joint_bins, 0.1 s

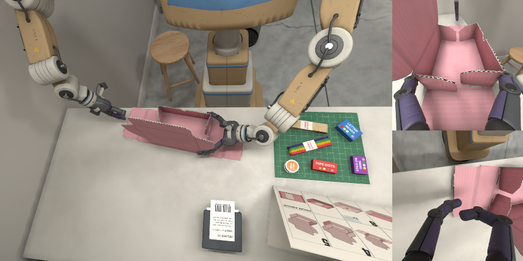R joints 86 66 -117 86 -49 18 30, 356 -423 850, 5 34 -94, 14 93 34, 0, tips 0 0 146, 0 11 108. L joints 62 1 -113 40 -7 46 145, 413 -77 844, -13 -88 -45, -99 15 0, 126, tips 0 80 141, 0 -78 142. Torso joints 553. Base. Camera 659 20 1573, -33 -16 -93, -8 99 -15

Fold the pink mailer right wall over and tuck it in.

119 127 128 117 138 141 122 0 128 128 128 128 128 128 128 128 128 128 128 128 128 255 128 128 128 128 128 128 128 128 128 128
